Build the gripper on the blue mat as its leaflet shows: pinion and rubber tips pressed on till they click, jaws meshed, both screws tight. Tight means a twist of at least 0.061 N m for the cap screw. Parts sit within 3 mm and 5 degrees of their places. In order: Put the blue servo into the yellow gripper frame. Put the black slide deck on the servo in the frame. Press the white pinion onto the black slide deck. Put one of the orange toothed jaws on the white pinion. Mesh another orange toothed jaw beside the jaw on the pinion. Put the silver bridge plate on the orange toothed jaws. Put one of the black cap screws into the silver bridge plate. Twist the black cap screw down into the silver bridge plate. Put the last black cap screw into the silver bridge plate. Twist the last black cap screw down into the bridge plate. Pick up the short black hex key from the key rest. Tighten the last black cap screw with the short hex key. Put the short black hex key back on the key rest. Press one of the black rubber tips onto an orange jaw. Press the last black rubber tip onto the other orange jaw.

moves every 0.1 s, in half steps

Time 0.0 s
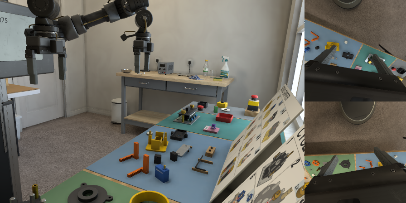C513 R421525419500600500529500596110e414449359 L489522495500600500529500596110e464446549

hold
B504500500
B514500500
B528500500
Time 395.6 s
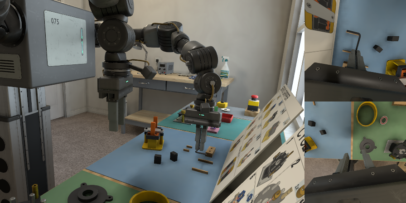C513 R480546380500600500481500402040e456445334 L542577417495599486410502544003e517484477

L507524499528504490500
L504536500518502492500
L502536501
L501526503
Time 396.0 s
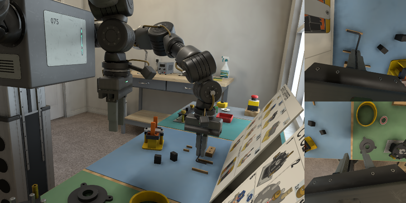C513 R480546380500600500480500402040e456445334 L543582417500600500411500545003e510488464

L499516502
L498510499
L499506497
hold
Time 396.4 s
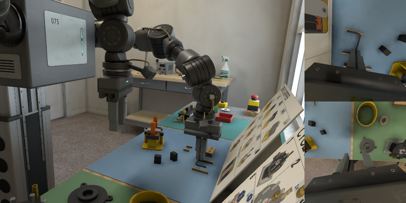C513 R480546381500600500481500402040e456445334 L543585417500600500411500545003e509490463

L500502500
hold
hold
hold
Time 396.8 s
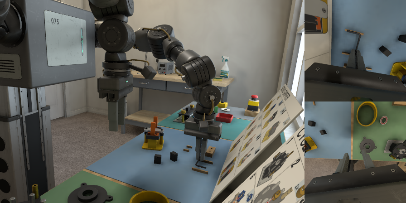C513 R480546380500600500480500402040e456445333 L543585417500600500411500545003e509490463

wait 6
L500502500
L500506500
L500508500
L499510502
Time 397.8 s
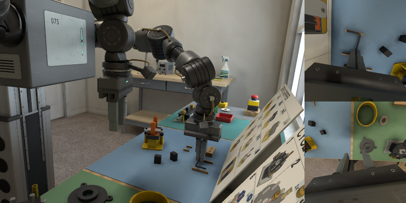C513 R480546380500600500481500402040e456445333 L543586417500600500411500545003e509491463

L499510502
L499508502
hold
hold
hold
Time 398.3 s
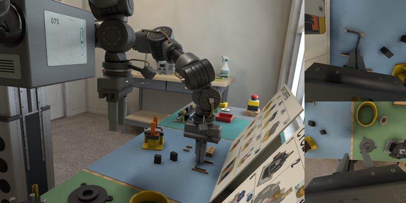C513 R480546380500600500481500402040e456445333 L543587417500600500411500545003e509492463

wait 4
L500502500500500500517
hold
hold
hold
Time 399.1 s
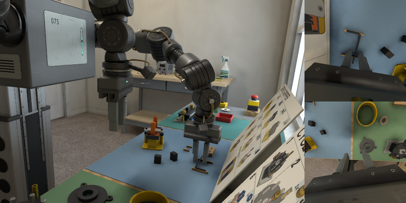C513 R480546380500600500481500402040e456445333 L543588417500600500411500545020e509492463

L500498500
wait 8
L500486500
L500472500500500500512
L498456499500496500500
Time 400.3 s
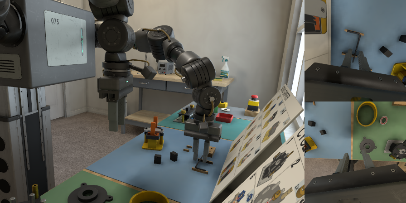C513 R480546380500600500481500402040e456445333 L543585417500600500411500545020e509490463

L492454499500490500500
L485464500500478500500
L479482504500466500500
L476496505500460500500
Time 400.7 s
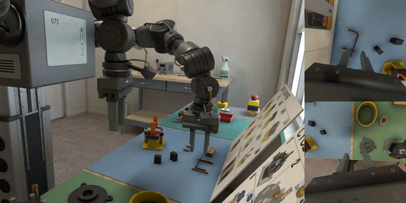C513 R480546380500600500481500402040e456445333 L541578417500600500406501533032e511485466

L476498505500458500500
L476500505501460503500
L476498505499460502500
L474498504500460500500
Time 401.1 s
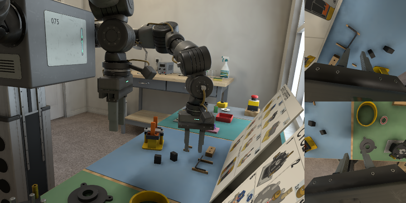C513 R480546380500600500481500402040e456445333 L536578418500600500400500507032e513485470

L474498506500458500500
L472498505500458500500
L474498506500458500500e507494514
L472498504500460500500
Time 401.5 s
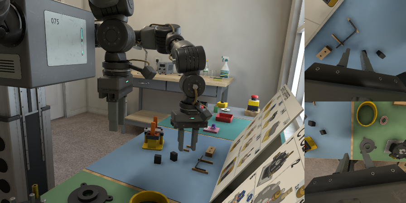C513 R480546381500600500480500402040e456445333 L531578419501600500403500475032e515485474

L475498503500460500500
L475500503499460502500e504494506
L477500503500460500500
L476500505502460501500
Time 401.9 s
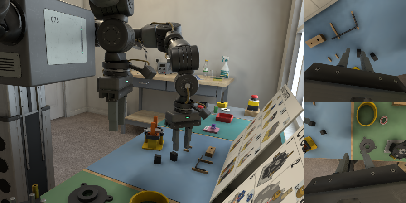C513 R480546380500600500481500402040e456444334 L527577419500600500412500453032e516484475

L474504504502462501500e501504503
L481508505500476500500e503498503
L487514505500490500500e502498501
L492514503
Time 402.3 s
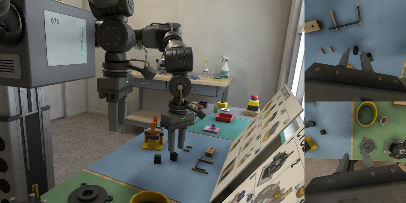C513 R480546380500600500480500402040e456445334 L523579420500600500421500438032e516485475

L495512502
L496506500
L496504500
hold
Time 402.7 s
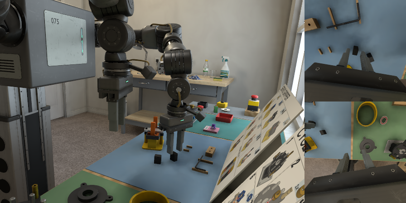C513 R480546380500600500480500402040e456445333 L522581420500600500421500439032e516486475

hold
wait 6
L500506500
L499514502
L497522501
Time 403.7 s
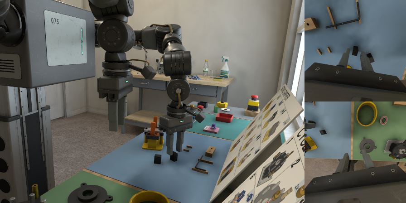C513 R480546380500600500481500402040e456445333 L522582420500600500421500439032e516487475

L498524499
L500518500
L500512500
L500508500
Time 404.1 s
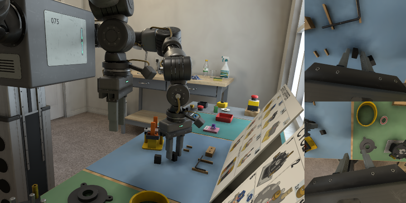C513 R480546380500600500481500402040e456445333 L522586420500600500421500439032e516489475

L499506502
hold
hold
L500500500
hold
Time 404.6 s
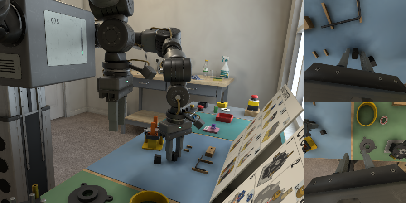C513 R480546380500600500481500402040e456445333 L522587421500600500421500439032e516490475

hold
L500500500500500500468
hold
hold
hold
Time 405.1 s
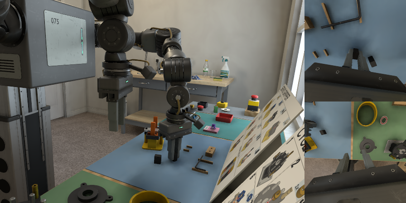C513 R480546380500600500480500402040e456445333 L522587421500600500421500439015e516490475

hold
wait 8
L500486504
L500472506
L500452511
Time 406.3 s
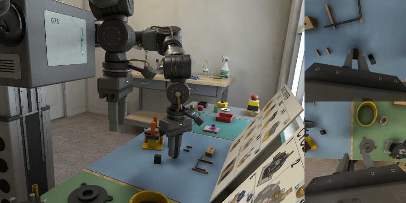C513 R480546380500600500481500402040e456445333 L522583421500600500421500439015e516488476

L498442516500498500500
L496438524500490500500
L492442536500482500500e514450538
L486450544499474502500e513448542
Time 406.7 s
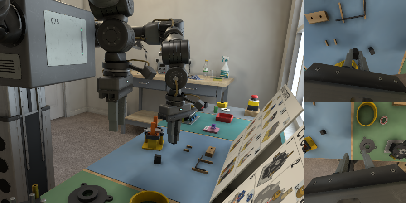C513 R480546380500600500481500402040e456445333 L520571427501600500428500431015e519477484

L482456553501468503500e514452549
L481458557501464503500e511452550
L481456557500464500500e510450554
L481458555500464500500
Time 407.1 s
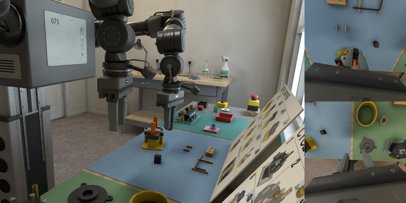C513 R480546381500600500481500402040e456445333 L517564437501600499444500417015e521471491

L481458555500464500500
L482456553502464501500e501454548
L482456553502464501500e498448547
L479466554501466503500e498458547
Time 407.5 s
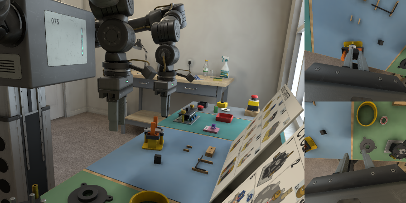C513 R480546381500600500481500402040e456445333 L514555447501600500465500406015e522462501

L473482558499468502500
L466500560500472500500
L463512556500474500500
L471518538502482501500
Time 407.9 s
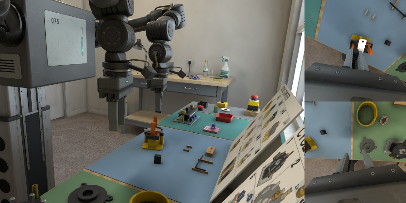C513 R480546381500600500481500402040e456445333 L507556458500600499483499401015e522461511

L483518519
L494514504
L497510501
L500506500
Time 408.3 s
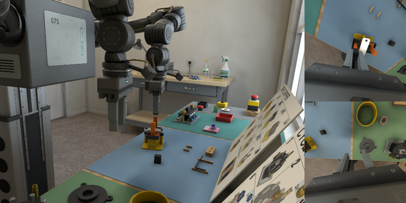C513 R480546380500600500480500402040e456445333 L506558459500600500485500401015e523463512

L499504502
L500502500500498500500
hold
hold
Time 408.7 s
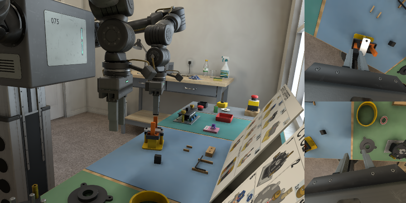C513 R480546380500600500481500402040e456445333 L506559459500600500486500401015e523464511

hold
hold
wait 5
L497504501
L497506501
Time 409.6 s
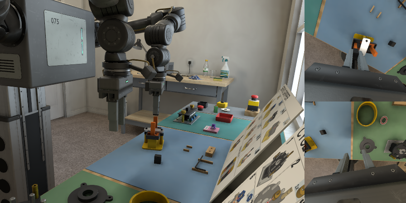C513 R480546381500600500481500402040e456445333 L506559460500600500486500401015e523464511

L497508501
hold
L500504500
L500504500
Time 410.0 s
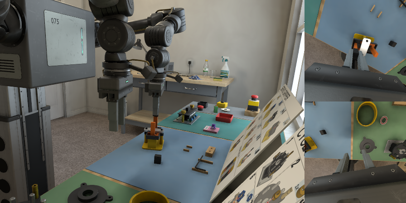C513 R480546380500600500481500402040e456445333 L506560460500600500486500401015e523465511

hold
hold
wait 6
L498500499
L498502499
